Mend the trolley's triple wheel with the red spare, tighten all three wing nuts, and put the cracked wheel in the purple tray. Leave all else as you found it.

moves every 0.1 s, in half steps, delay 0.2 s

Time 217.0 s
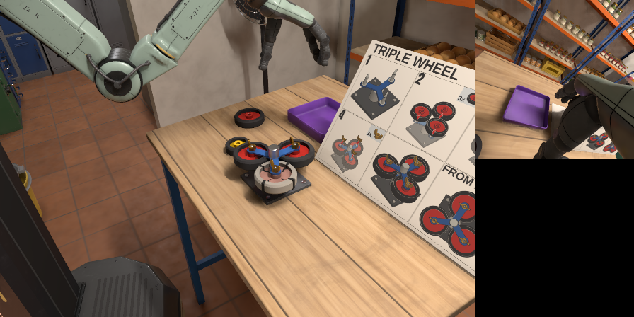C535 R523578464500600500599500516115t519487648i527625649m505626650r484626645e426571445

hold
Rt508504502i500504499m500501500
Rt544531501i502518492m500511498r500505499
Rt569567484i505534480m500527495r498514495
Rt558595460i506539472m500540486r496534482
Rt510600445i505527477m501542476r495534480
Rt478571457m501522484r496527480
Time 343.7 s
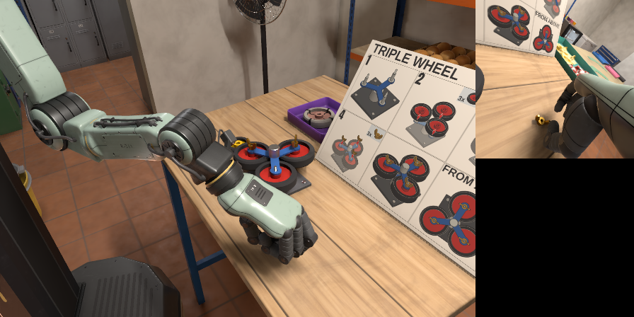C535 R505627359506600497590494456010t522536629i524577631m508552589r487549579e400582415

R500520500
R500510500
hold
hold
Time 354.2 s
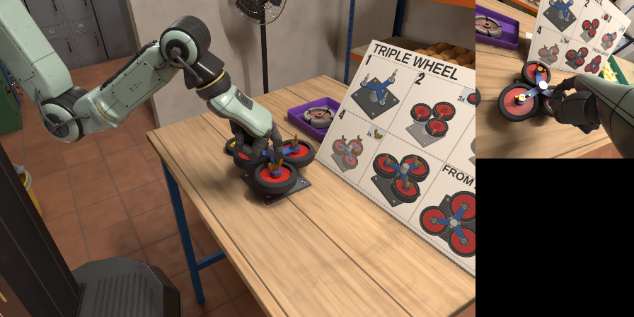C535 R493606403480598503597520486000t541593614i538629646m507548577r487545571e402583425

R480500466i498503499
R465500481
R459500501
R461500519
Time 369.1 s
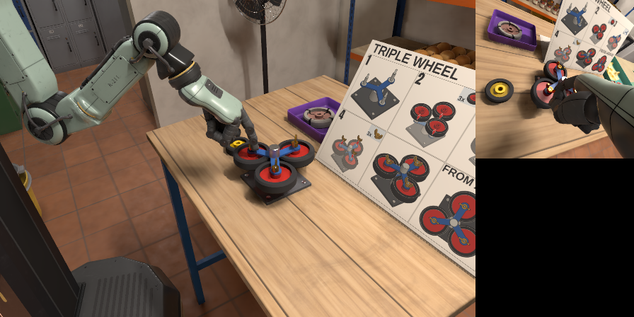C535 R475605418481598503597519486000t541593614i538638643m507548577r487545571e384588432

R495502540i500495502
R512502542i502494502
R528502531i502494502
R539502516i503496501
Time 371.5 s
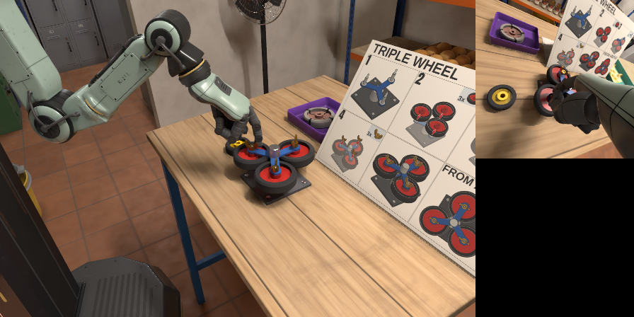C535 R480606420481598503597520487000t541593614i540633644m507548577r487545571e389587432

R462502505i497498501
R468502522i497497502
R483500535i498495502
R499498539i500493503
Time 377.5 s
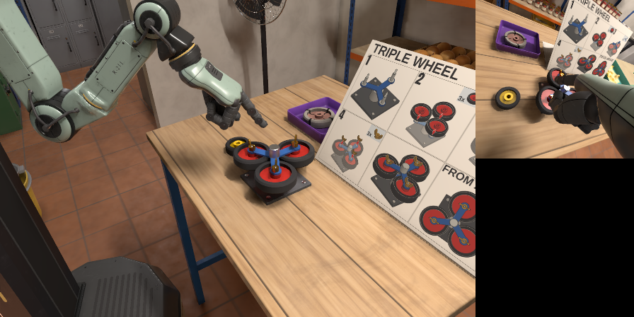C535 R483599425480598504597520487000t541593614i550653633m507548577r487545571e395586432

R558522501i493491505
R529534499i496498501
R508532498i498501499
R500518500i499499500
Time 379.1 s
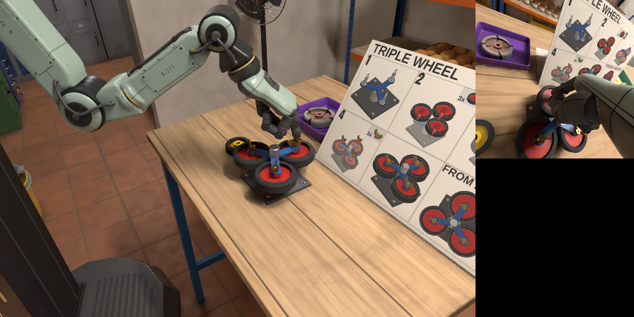C535 R505606421481598504597520488000t541593614i540628648m507548577r487545571e409580429

R456500488i496503496
R457502510498502500500i496500497
R469500528i497495500
R488500538i499495501
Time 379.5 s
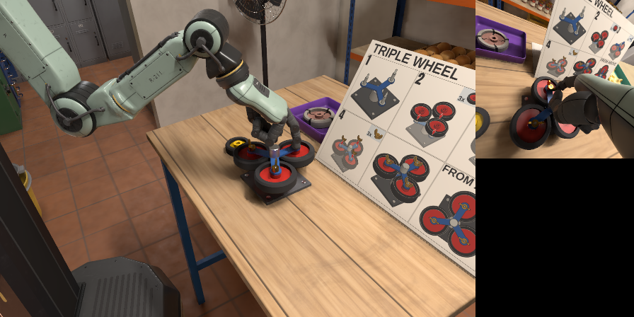C535 R498606418482598504597519486000t541593614i536638641m507548577r487545571e403583429

R507502539i501496502
R522502534i501497502
R536502522i502498502
R541502507i504505499
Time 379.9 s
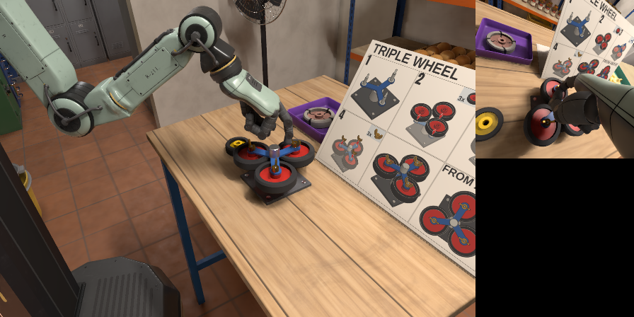C535 R498606425481598503597519485000t541593614i532631643m507548577r487545571e403583432

R538502487i504505499
R526502469i505504500
R509500459i503503500
R491498461i501501500
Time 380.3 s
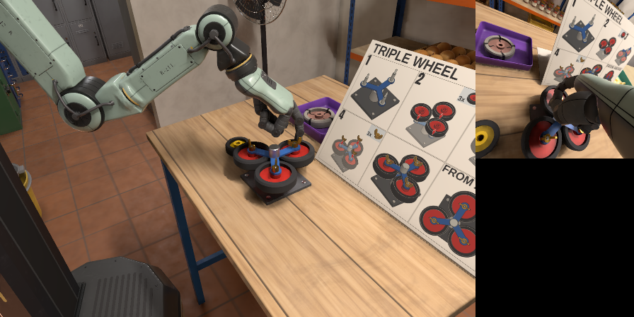C535 R505607424481598503597520486000t541593614i538632644m507548577r487545571e409581431

R474498469i498499501
R463500484i498498501
R457502502i497497502
R465502518i497495502
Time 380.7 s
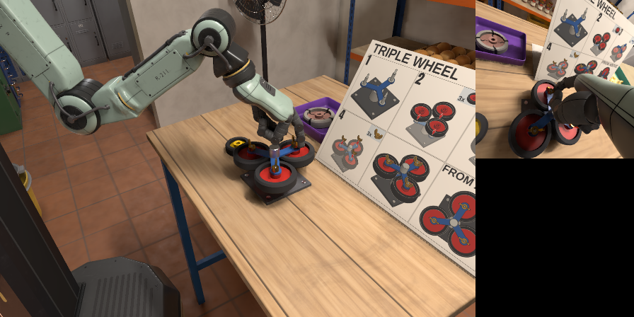C535 R501606418481598503597519487000t541593614i540636643m507548577r487545571e406582429

R479502534i498494503
R499502539i500493503
R517502537
R533498525
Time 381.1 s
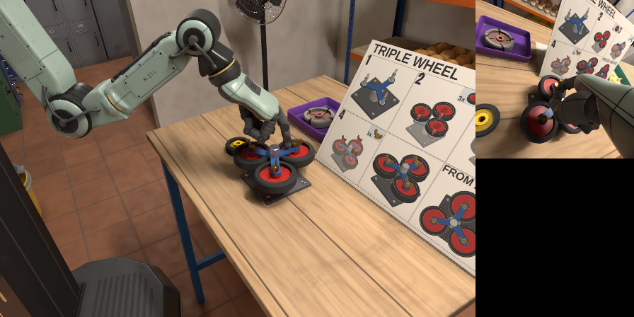C535 R496607423481598503597519485000t541593614i535631646m507548577r487545571e401584431

R541496507i502500500
R540496489
R531498474i502502499
R514498464
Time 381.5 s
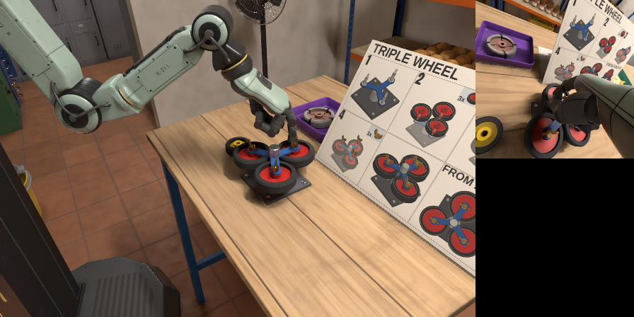C535 R504606425480598503597520486000t541593614i537624648m507548577r487545571e408581431

R496498458i499505498
R477498462i498506498
R462498476i497505498
R456498496i496502499
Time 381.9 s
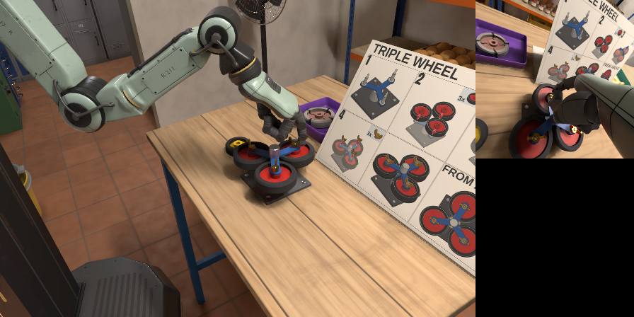C535 R504606418481598503597519487000t541593614i540632645m507548577r487545571e408581429

R459502518
R473502533
R491500539
R509500537
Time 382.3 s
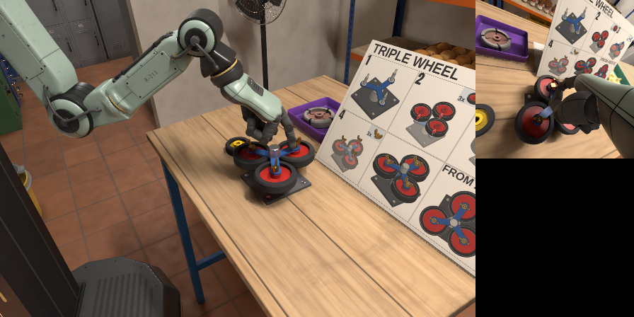C535 R496606420482598503597519486000t541593614i535637643m507548577r487545571e402584430

R526502531i502497502
R535502519i502496502
R540500497i503498501
R534500478i504501499
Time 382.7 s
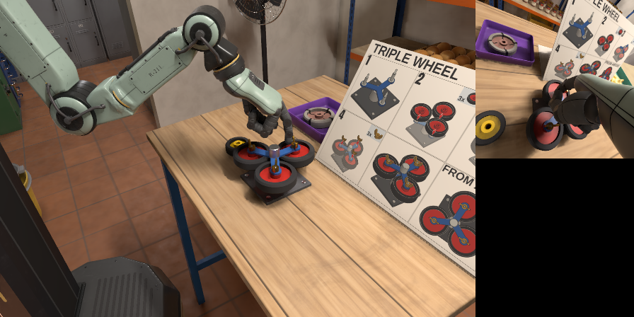C535 R500606426481598503597519485000t541593614i534629646m507548577r487545571e405582432

R520500464i504504499
R503500458i501505498
R485498460i499505498
R468498470
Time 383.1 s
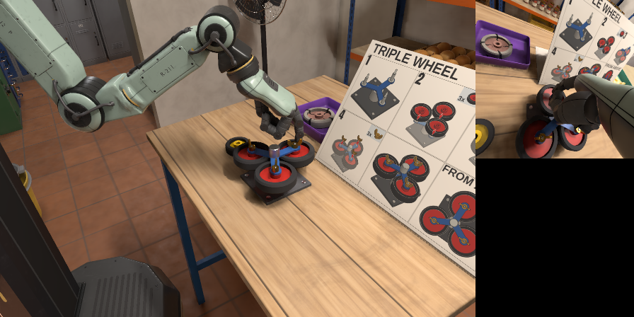C535 R505606421481598503597519487000t541593614i542631645m507548577r487545571e409581430

R459500485i497498501
R460500505i496497502
R469502526i496496502
R486502536i497495503
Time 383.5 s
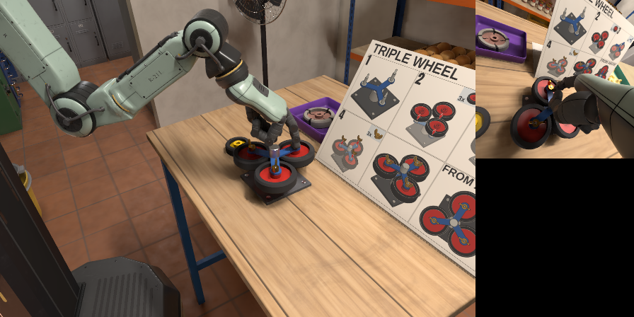C535 R498606418482598503597519486000t541593614i539637643m507548577r487545571e403583429

R507504537i499493503
R515504527i500494502
R509502514
Ri503500500
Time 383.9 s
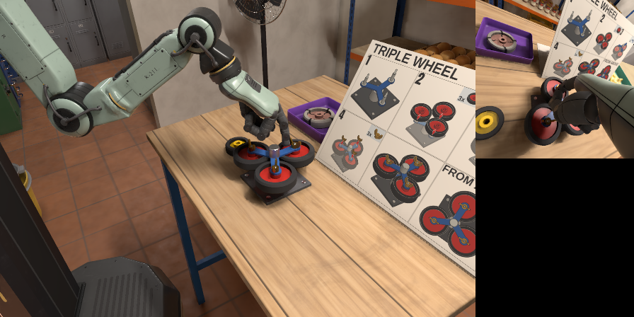C535 R497607425481598503597519485000t541593614i534629646m507548577r487545571e402583432

Ri503502499
Ri503503499
R501500496i502504499
R500498492i502504498
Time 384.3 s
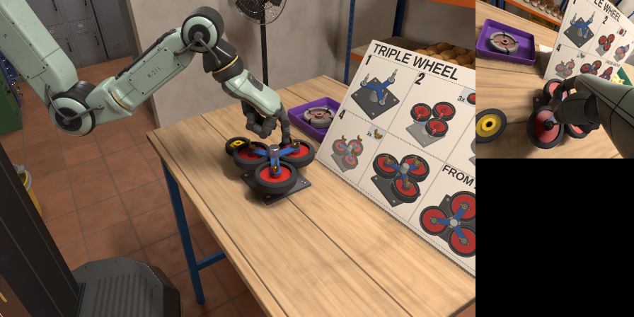C535 R497607426481598503597519486000t541593614i537628646m507548577r487545571e402583432

R503498493i501505498
R508498498
R511498504i499506498
R514498507i499508497
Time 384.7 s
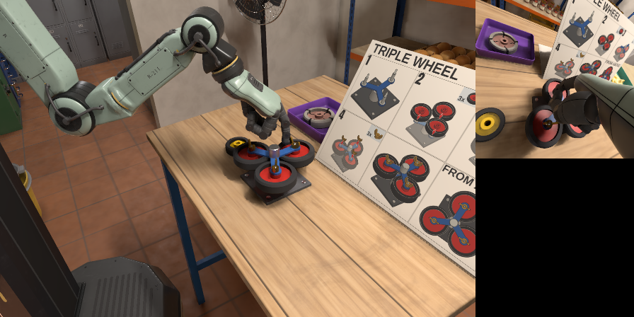C535 R497607425481598503597519486000t541593614i539628647m507548577r487545571e403583432

R516498507i499508497
R515498503i499509497
R516498500i500510496
R498500499
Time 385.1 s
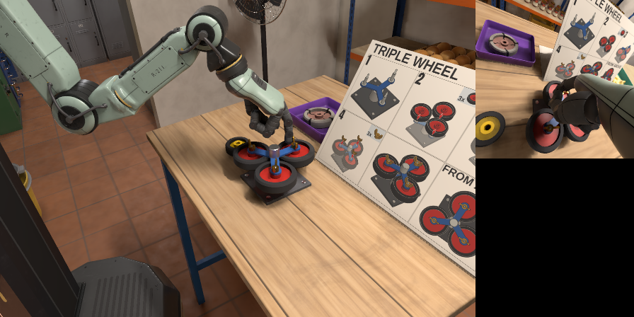C535 R499606426481598503597520486000t541593614i537627647m507548577r487545571e405583432

hold
Ri500510496
hold
hold
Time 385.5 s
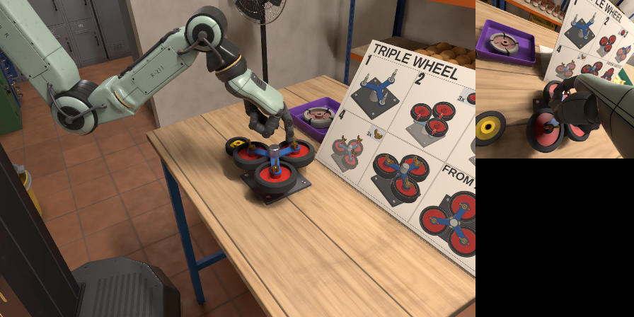C535 R499607426480598503597520487000t541593614i537632645m507548577r487545571e404583432

hold
R516496496
R526494496i500507497
R529496493
R529498491i500511495
R527498485i501517493
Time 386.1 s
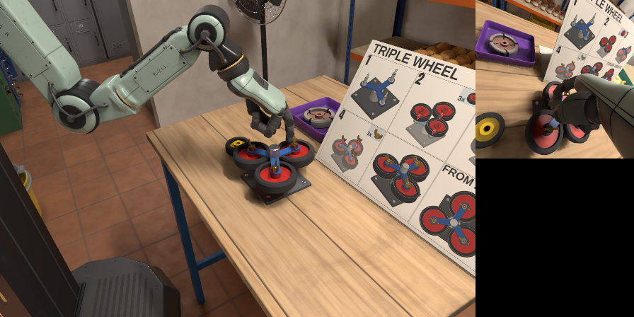C535 R501606426480598503597520487000t541593614i536625648m507548577r487545571e407582432

R526498480i500520492
R525500476i499522491
R525500474i499525490
R523500476i499527490
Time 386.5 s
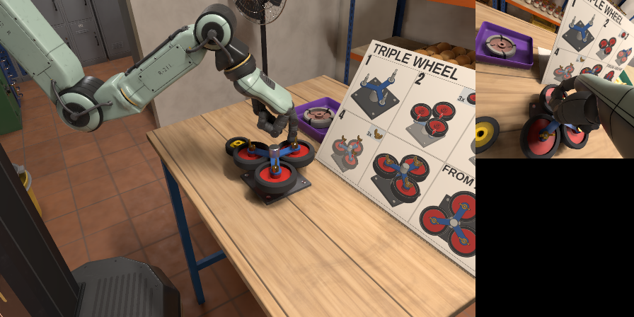C535 R503606424480598503597520489000t541593614i539617649m507548577r487545571e409581430

R522500479i497529490
R520500479i495531489
Ri493534488
Ri492536487
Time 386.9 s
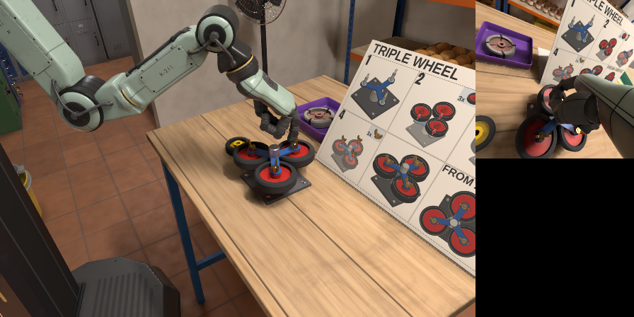C535 R504606423480598503598520491000t541593614i543614649m507548577r487545571e409580430

Ri491537486
R521498485i490538484
Ri488539483
R520498487498514499500i488540481
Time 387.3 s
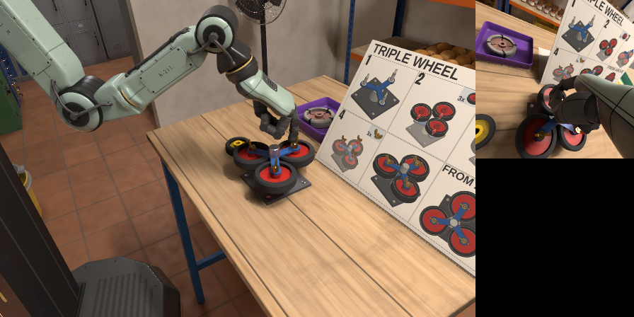C535 R504606423480598503598520492000t541593614i543618649m507548577r487545571e409580430

R513498493i488542479
R506498499i487542477
R503496503i485538479
R501490506i486536479
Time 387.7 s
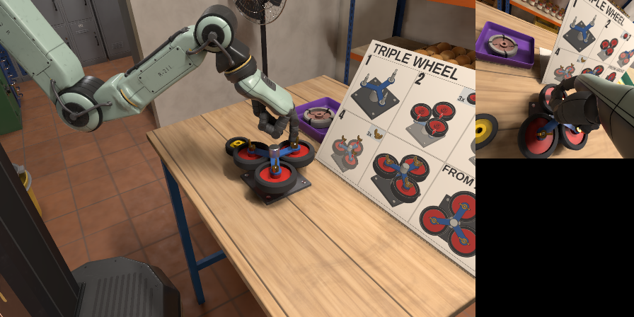C535 R502606424480598503597521491000t541593614i538625647m507548577r487545571e408581431

R502480508
R499462502i489529481
R496442491498508490500i495526482
R481442470497508486500i497522484
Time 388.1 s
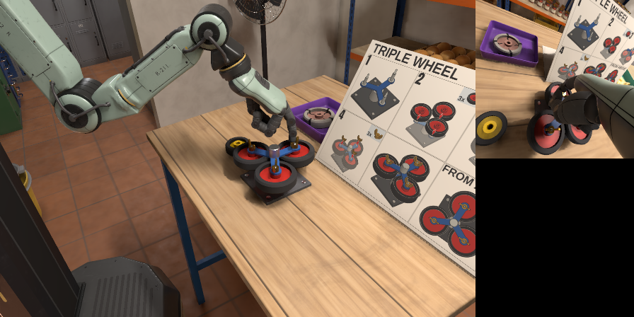C535 R499605428478597503597523489000t541593614i530639642m507548577r487545571e406582432

R452460452499506486500i506494505
R435472443499502486500i508480514
R431474440497500486500i508480513
R437476443497500486500i507486507
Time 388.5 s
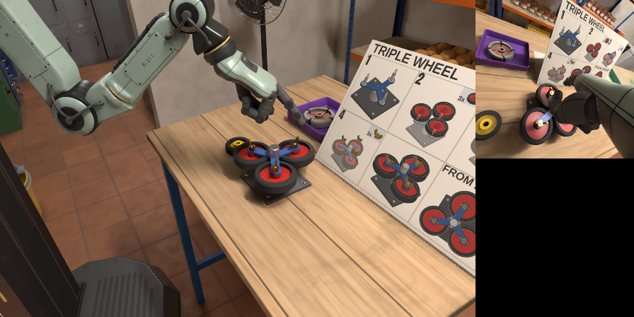C535 R493595420487599503598513486000t541593614i529656632m507548577r487545571e399584430

R451482450497502488500i504489505
R462486460498502492500i501491504
R470490470499500496500
R479494482500500498500i500498501
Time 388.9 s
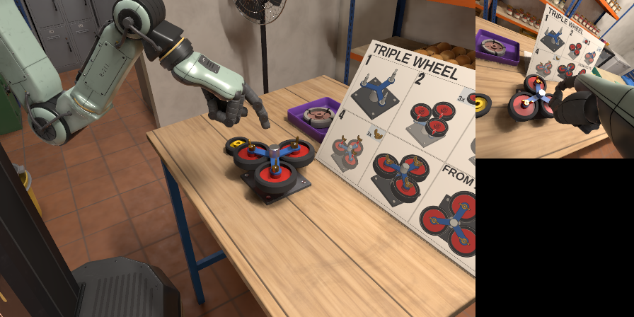C535 R481590408498600501599502485000t541593614i537635643m507548577r487545571e389587428

hold
R500498498
hold
hold
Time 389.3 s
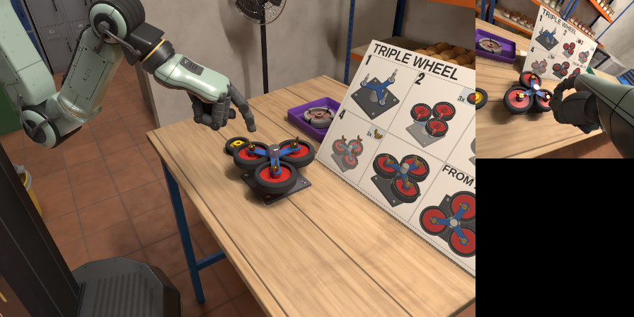C535 R477589405500600501599500485000t541593614i537632645m507548577r487545571e387587428

Rt500498502i499500500m500500501
Rt499482518i497498502m500498514r500498506
Rt492445536i494496503m500513548r499498531
Rt486414532i492493504m499551567r498524564
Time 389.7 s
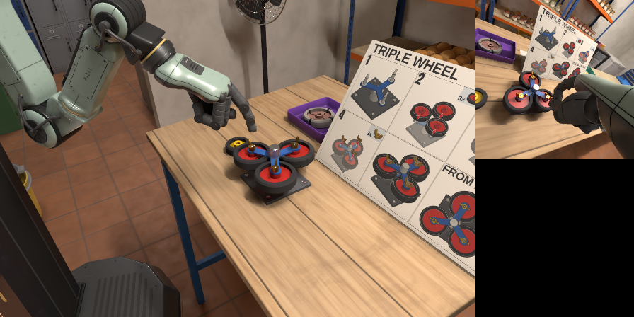C535 R477588405500600501599500485000t541591616i536632645m507548578r487545571e387587428

Rt484425515i494495502m499575551r497566565
Rt486449498m499561521r498582537
Rt492475495m499530502
Rt496488497m499510500
